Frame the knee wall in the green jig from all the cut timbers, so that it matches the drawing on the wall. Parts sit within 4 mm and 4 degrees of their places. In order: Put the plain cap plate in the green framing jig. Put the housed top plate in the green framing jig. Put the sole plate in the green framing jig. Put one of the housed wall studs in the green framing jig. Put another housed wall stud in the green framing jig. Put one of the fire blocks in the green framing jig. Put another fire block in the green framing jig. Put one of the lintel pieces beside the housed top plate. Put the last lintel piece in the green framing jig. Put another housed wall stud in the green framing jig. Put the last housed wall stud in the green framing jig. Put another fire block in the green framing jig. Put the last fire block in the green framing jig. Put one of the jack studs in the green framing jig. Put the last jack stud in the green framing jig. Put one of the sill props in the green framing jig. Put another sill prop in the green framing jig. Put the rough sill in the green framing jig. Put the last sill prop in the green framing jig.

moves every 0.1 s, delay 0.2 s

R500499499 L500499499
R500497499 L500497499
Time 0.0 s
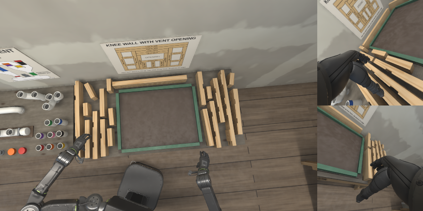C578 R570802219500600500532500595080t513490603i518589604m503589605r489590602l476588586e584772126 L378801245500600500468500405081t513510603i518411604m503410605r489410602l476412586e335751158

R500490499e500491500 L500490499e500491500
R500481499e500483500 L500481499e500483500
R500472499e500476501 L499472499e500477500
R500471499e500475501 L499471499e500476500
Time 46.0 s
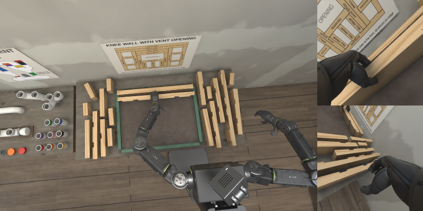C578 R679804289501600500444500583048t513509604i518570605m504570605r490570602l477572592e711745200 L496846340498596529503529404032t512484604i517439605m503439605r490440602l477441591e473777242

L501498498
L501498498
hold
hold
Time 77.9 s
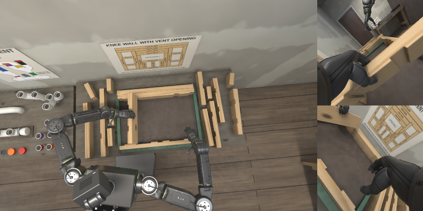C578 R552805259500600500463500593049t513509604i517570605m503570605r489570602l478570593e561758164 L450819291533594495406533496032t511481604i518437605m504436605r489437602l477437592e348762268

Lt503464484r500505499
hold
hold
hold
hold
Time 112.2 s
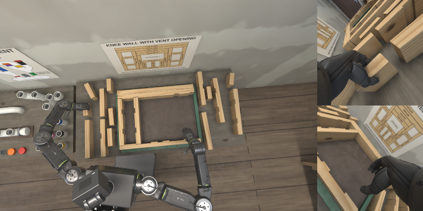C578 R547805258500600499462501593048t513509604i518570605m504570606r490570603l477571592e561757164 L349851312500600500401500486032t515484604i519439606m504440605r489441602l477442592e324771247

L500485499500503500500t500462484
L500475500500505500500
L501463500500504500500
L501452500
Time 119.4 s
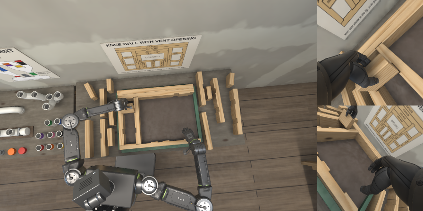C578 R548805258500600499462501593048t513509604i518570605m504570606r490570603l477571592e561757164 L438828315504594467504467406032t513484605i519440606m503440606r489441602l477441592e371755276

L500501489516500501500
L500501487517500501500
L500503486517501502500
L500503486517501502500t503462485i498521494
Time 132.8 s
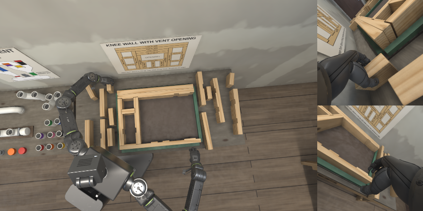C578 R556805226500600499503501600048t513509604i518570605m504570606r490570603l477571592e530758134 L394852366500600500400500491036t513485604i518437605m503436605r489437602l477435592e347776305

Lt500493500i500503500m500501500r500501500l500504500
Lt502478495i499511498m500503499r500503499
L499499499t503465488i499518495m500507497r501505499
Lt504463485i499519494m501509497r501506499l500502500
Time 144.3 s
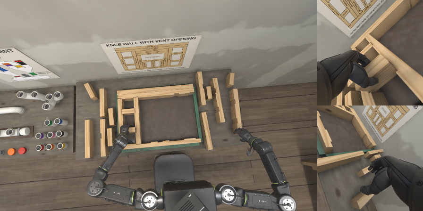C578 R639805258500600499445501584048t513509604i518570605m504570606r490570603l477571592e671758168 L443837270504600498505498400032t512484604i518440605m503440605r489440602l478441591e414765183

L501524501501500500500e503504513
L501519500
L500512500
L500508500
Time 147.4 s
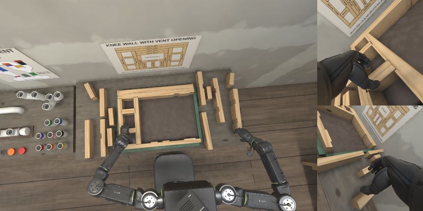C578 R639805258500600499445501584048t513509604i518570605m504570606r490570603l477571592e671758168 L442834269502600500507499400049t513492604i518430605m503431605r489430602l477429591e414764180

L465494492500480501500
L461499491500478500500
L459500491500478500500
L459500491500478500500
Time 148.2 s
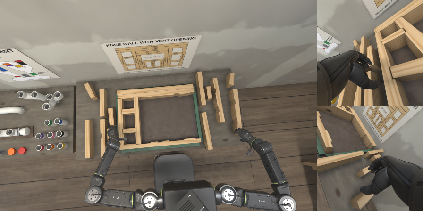C578 R639805258500600499445501584048t513509604i518570605m504570606r490570603l477571592e671758168 L418829265501600500551499414049t513492604i518430605m503431605r489430602l477429591e413763173

L461500491500478501500
L461499491500478501500
L461498491501477500500
L460498491500477500500
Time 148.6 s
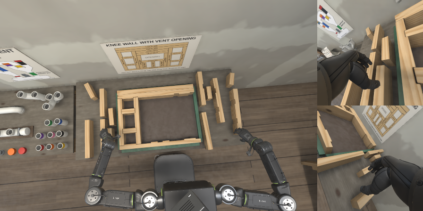C578 R639805258500600499445501584048t513509604i518570605m504570606r490570603l477571592e671758168 L403829262501600500572499431049t513492604i518430605m503431605r489430602l477429591e413763173

L460498491500477501500
L460498492500478501500
L460499492500478501500
L460500492500478501500
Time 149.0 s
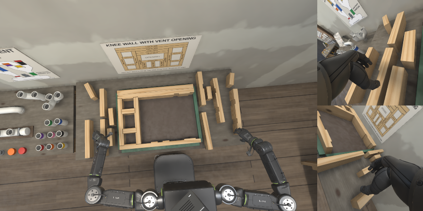C578 R639805258500600499445501584048t513509604i518570605m504570606r490570603l477571592e671758168 L389829259501600501588499453049t513492604i518430605m503431605r489430602l477429591e413763175

L460500492500478501500e501499516
L460499492500477501500e502498519
L461499492500477501500e503498522
L463499493500478501500
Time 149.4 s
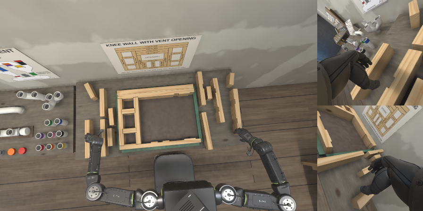C578 R639805258500600499445501584048t513509604i518570605m504570606r490570603l477571592e671758168 L375829256501600501598499478049t513492604i518430605m503431605r489430602l477429591e414763180

L466503494500481501500
L472511495500484501500
L480520496500489501500
L490527497500494501500
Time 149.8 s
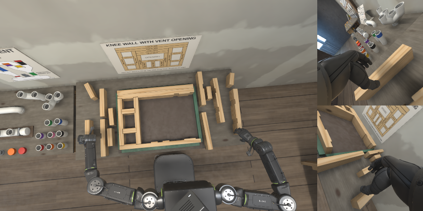C578 R639805258501600499445501584048t513509604i518570605m504570606r490570603l477571592e671758168 L362829254500600501600499504049t513492604i518430605m503431605r489430602l477429591e415764188

L496528498
L499523499500499500500
L500515499
hold
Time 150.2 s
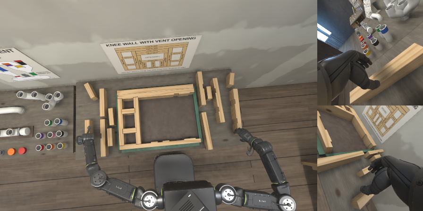C578 R639805258501600499445501584048t513509604i518570605m504570606r490570603l477571592e671758168 L358839253500600501599500511049t513492604i518430605m503431605r489430602l477429591e417768194

L501502499
hold
hold
hold
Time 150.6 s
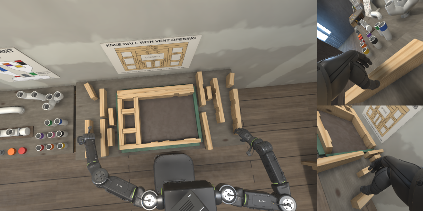C578 R639805258501600499445501584048t513509604i518570605m504570606r490570603l477571592e671758168 L358841253500600501599500512049t513492604i518430605m503431605r489430602l477429591e418769195

L501502499
L502506498500501500500
L502511498
L502515498500502500500
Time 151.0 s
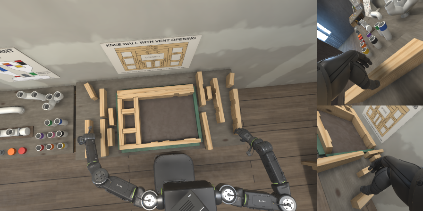C578 R639805258501600499445501584048t513509604i518570605m504570606r490570603l477571592e671758168 L359842253500600501599500512049t513492604i518430605m503431605r489430602l477429591e418769195

L501518498
L501519498
L500516498
L501511499
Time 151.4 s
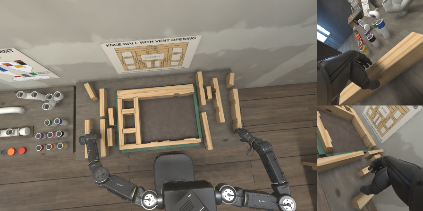C578 R639805258501600499445501584048t513509604i518570605m504570606r490570603l477571592e671758168 L359848253500600500600500510049t513492604i518430605m503431605r489430602l477429591e418771196

L501506499
hold
hold
hold
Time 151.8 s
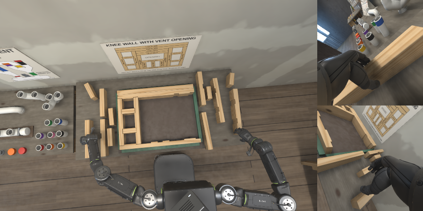C578 R639805258501600499445501584048t513509604i518570605m504570606r490570603l477571592e671758168 L359852253500600500600500510049t513492604i518430605m503431605r489430602l477429591e419773197

Lt500496501i500503500m500502501r501503500l500504500
L500499499t500494501i500505500m500505501r501505500l500506500
Li500505500m500505500r500505500l500506500
Lt500496500i500505500m500506500r500505500l500506500
L500499499t500496500i500505500m500503500r500505500l500506500
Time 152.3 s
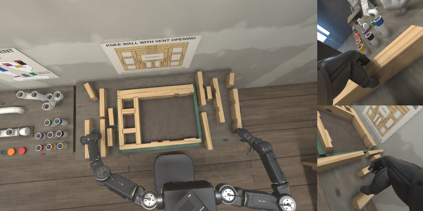C578 R639805258501600499445501584048t513509604i518570605m504570606r490570603l477571592e671758168 L359852253500600500600500510040t513487605i518434605m503434606r490435602l477434591e419773197

Lt500496500i500505500m500500499r500505500l500506500
Lt500494499m500502499r500501500l500501500
Lt501478494i499510497m500506498r500503499l500501500
Lt503465487i499517495m501510497r500505499l500502500
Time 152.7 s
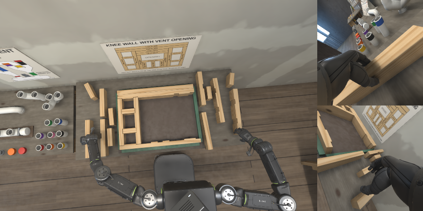C578 R639805258501600499445501584048t513509604i518570605m504570606r490570603l477571592e671758168 L359852253500600500600500510036t513486605i518438606m503437605r489438603l477439592e419773197

Lt504463485i499519494m501511497
L501499499t504463485i500521494m501512497
Lm500512497r501506499l501503500
L501498500
L501495500500501501500
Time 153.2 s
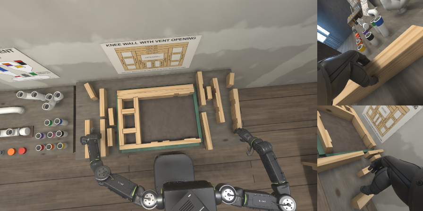C578 R639805258501600499445501584048t513509604i518570605m504570606r490570603l477571592e671758168 L359852253500600500600500509032t513483604i518438605m504438605r489438602l477438592e419774197

L501489501500502501500
L501478500500504500500
L501466499500504500500
L501454498500503500500
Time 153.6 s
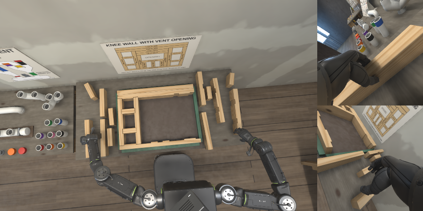C578 R639805258501600499445501584048t513509604i518570605m504570606r490570603l477571592e671758168 L359850253500600500600500508032t515483605i518438605m503439605r490439602l477440592e418772196

L501445499
L501442499t501463484r500505499
L501445499
L501456499e497486490
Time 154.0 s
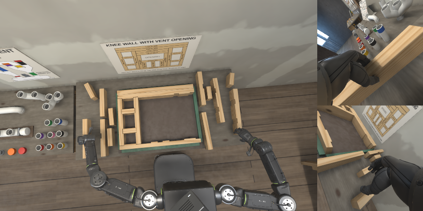C578 R639805258501600499445501584048t513509604i518570605m504570606r490570603l477571592e671758168 L359835253500600500600500504032t515483605i518438605m503439605r490439602l477440592e415766189

L501468499
L501481499
Lt500463484
hold
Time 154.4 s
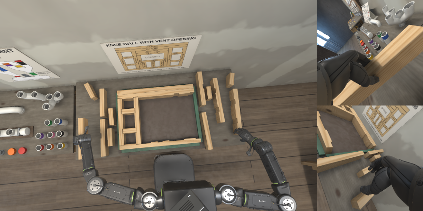C578 R639805258501600499445501584048t513509604i518570605m504570606r490570603l477571592e671758168 L359821253500600500600500504032t515483605i518438605m503439605r490439602l477440592e415762186

hold
L508497502500503500500
L517497507500505501500
L533498515500510501500t499463484r500506499
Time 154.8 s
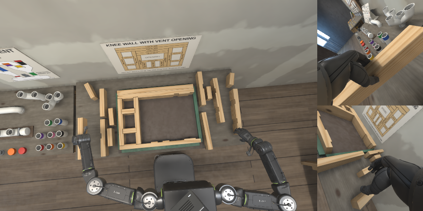C578 R639805258501600499445501584048t513509604i518570605m504570606r490570603l477571592e671758168 L359820253500600500600500504032t515483605i518438605m503439605r490439602l477440592e415762185

L547499522501514501500
L557499527501517502500
L560498529501519502500
L561497530500520502500
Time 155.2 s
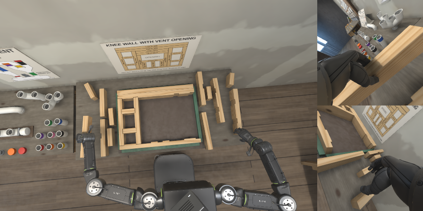C578 R639805258501600499445501584048t513509604i518570605m504570606r490570603l477571592e671758168 L370821259499600500600501492032t514483605i518438605m503439605r489439603l477440592e414762184

Re499500501 L562497531500520501500e503497513
L562497531501520501500e503497517
L562496531501519501500e505497520
L563496531501519501500e506498523
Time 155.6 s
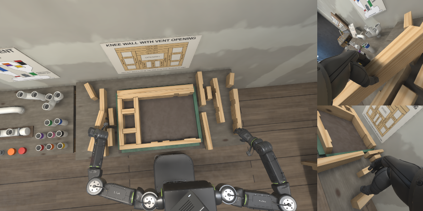C578 R639805258501600499445501584048t513509604i518570605m504570606r490570603l477571592e671758168 L391821270496600501595504469032t514483605i518438605m503439605r489439603l477440592e415762188

L564496531501519501500e508498526
L564496530501520501500e510498528
L564497530502520502500e511499529
L563497529502520502500e513499530
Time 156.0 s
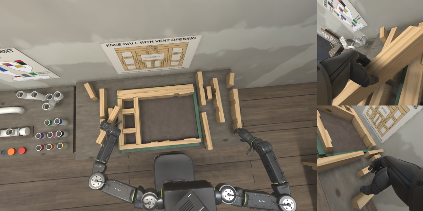C578 R639805258501600499445501584048t513509604i518570605m504570606r490570603l477571592e671758168 L413820281495600503585506448032t514483605i518438605m503439605r489439603l477440592e418761196

L563498529503520502500e515500532
L562498530503520502500e517500533
L562499530503519502500e519500534
L562499530504519502500
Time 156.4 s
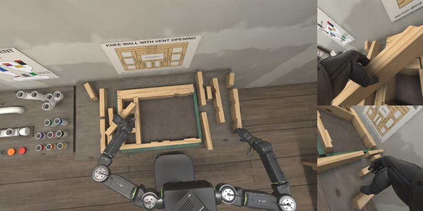C578 R639805258501600499445501584048t513509604i518570605m504570606r490570603l477571592e671758168 L432820291493600506572509431032t514483605i518438605m503439605r489439603l477440592e421761204

L562499529504519502500t499463484m501512496r501507498
L562499529504520502500
L562499529504520502500e527503531
L563499529505520501500e530501532
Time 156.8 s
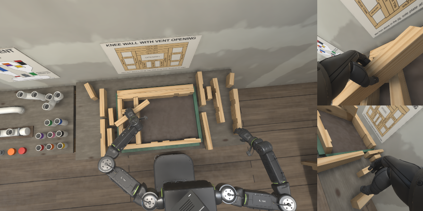C578 R639805258501600499445501584048t513509604i518570605m504570606r490570603l477571592e671758168 L454821302492599512554514417032t513483605i518438605m503439605r489439603l477440592e428761216

L562499528505520501500
L561498528505520501500
L559498528505519501500
L557500527505519500500e535507525
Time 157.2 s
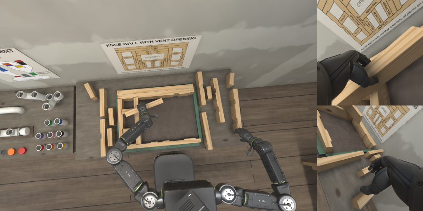C578 R640805258501600499445501584048t513509604i518570605m504570606r490570603l477571592e671759168 L478821314494598518529519406032t512483605i518439605m504439605r490439602l477439592e441763229

Re500496501 L552501525505517500500e535505522
L535500517504512500500
L517498508t502463484i499519494m500511496r501506498
hold
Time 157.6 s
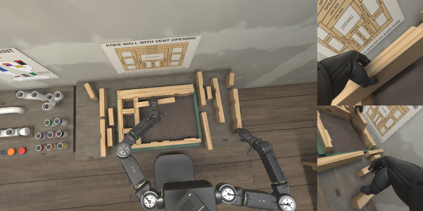C578 R640805258500600499445501584048t513509604i518570605m504570606r490570603l477571592e671758168 L498822324498597524508524403032t512484605i518439605m504439605r490439602l477439592e452765237

hold
hold
Lr500505499
hold
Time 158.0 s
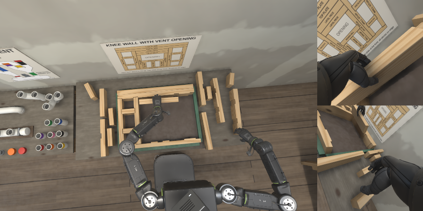C578 R640805258500600499445501584048t513509604i518570605m504570606r490570603l477571592e671758168 L501822325498597525505525403032t512484604i518439605m503439605r490439602l477439592e453765237

hold
hold
L498497498
hold
Lt503462484l500502500
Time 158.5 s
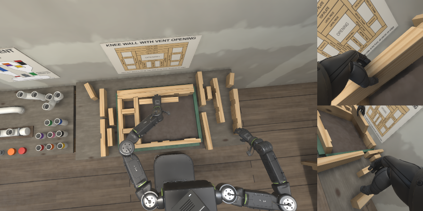C578 R640805258500600499445501584048t513509604i518570605m504570606r490570603l477571592e671758168 L501822326499597525505525403032t512484604i518439605m503439605r490439602l477439592e453765237

L499498499
hold
hold
L497497499502499499500
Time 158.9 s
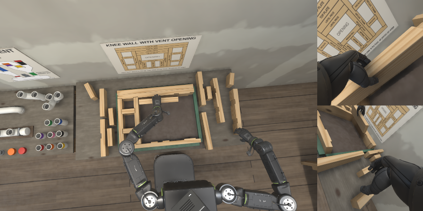C578 R640805258500600499445501584048t513509604i518570605m504570606r490570603l477571592e671758168 L500822326499597525505525403032t513483604i518439605m503439605r490439602l477440592e453765237

L495498499503499498500
L494509500
L495523500
L497533500501500499500
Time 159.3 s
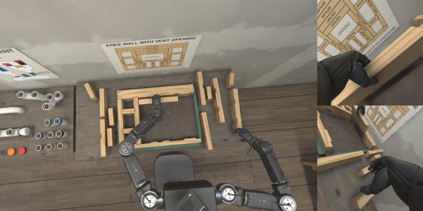C578 R640805258500600499445501584048t513509604i518570605m504570606r490570603l477571592e671758168 L500822326500596527506527404032t513483604i518439605m503439605r490439602l477440592e452765237

L499537500
L499538499e511522503
L499537498
L498532499
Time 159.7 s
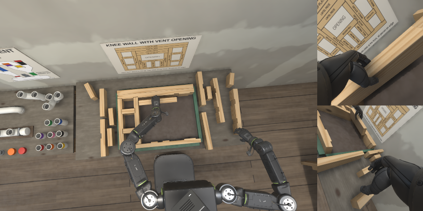C578 R640805258500600499445501584048t513509604i518570605m504570606r490570603l477571592e671758168 L499836327501596528507528404032t513483604i518439605m503439605r490439602l477440592e455774237

L498524501
L498514504
L497505505t504462485i498520494
L497500506
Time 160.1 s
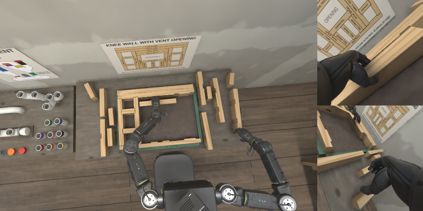C578 R640805258500600499445501584048t513509604i518570605m504570606r490570603l477571592e671758168 L498846328501596528507528404032t513484604i518439605m503439605r490439602l477440592e458780237

L496498506
L496498506
L496498506
L495499503
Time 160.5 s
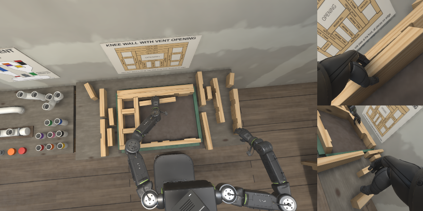C578 R640805258500600499445501584048t513509604i518570605m504570606r490570603l477571592e671758168 L498847330501596528506528404032t514483605i516439605m503439605r490440602l477440592e459780237

L494499500
L493499498
L493498498
L495500498
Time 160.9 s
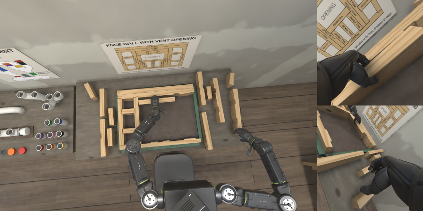C578 R640805258500600499445501584048t513509604i518570605m504570606r490570603l477571592e671758168 L496847331501596528506528404032t513484605i516439605m503439605r490439602l477440592e460781238

L497501498
L497501498
hold
hold
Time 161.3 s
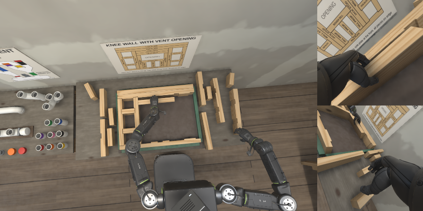C578 R640805258500600499445501584048t513509604i518570605m504570606r490570603l477571592e671758168 L495848331501596528506528404032t513484605i517439605m503439605r490439602l477440592e459781237

R496500499500498500500 L497499499t502471490i500515496m501509497r500504499l499502500
R492502500500495500500 Lt500490498i500505499m500503499r500501500l500501500
R485506502500490500500 L498497499t500501500i500499500m500499500r500499500l500499500
R480510504500485500500 L498496499t500501500i500499500r500499500l500498500
R475513506501481500500 L498494497502499500500t500501500i500498500m500498500r500498500l500498500
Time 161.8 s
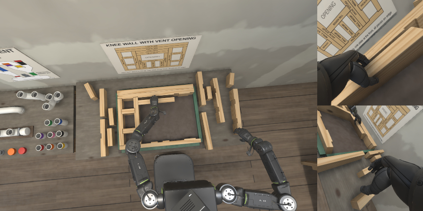C578 R638806258500600499442501581048t513509604i518570605m504570606r490570603l477571592e671758170 L495848331501596528506528404034t513485605i517438605m503439605r490439602l477440592e460781237

R473514507501479500500 L499492495503500500500t500501500i500497500m500497500r500497500l500497500
R472514507500479500500 L500491494505500501500t500505499i500495500m500494500r500494500l500494500
R471513507500479500500 L500490496505500501500t499507499i500492500m500492500r500492500l500493500e494499497
R470513507500479500500 L499493502504500500500t499504500i500495500m500495500r500495500e501498501
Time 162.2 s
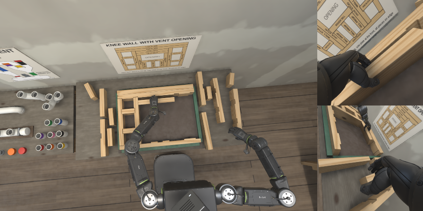C578 R630811261501600499425501566048t513509604i518570605m504570606r490570603l477571592e672760179 L495846330500595530507530405039t513487605i517436605m503436605r490436602l477437592e457781236

R471514507501478500500 L498495509i501498500m500499500l500496500
R471515507500478500500 L498497513501500500500t500499500
R471515507500479500500 L499496512
R471514506500479501500 L500490507498500500500
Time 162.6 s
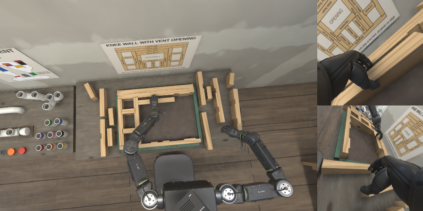C578 R621815263501600499412501548048t513509604i518570605m504570606r490570603l477571592e671761187 L495844331500594534506534406050t513493604i517430605m503430605r490430602l477430592e457780236

R472514506501479501500 L499482501496500500500t500499500
R471513506501478501500 L498476499490500500500
R470514506501479500500 L497474499484500500500
R471515506500479500500 L497473499481500499500
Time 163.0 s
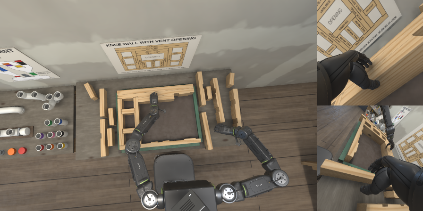C578 R612820266500600499403500524048t513509604i518570605m504570606r490570603l477571592e669764199 L495841335500595532506532406049t513492604i518430605m503431605r490430602l477428592e460778238

R474517505500480500500 L496474497481501499500
R479521504500484500500 L491475488483502499500e499476502
R485524503501488500500e487508523 L485478478487504500500
R491529501501493500500 L477481465492505500500
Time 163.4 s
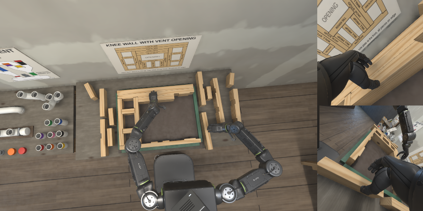C578 R602826269500600499400500498048t513509604i518570605m504570606r490570603l477571592e664768211 L494833334500599513506513401048t513491604i518430605m503431605r490430602l477428592e462769241

R496530500 L470484454495507500500
R498525500 L465487448497508500500
R500518499 L463487446499508500500
R500510499 L463487445499508499500
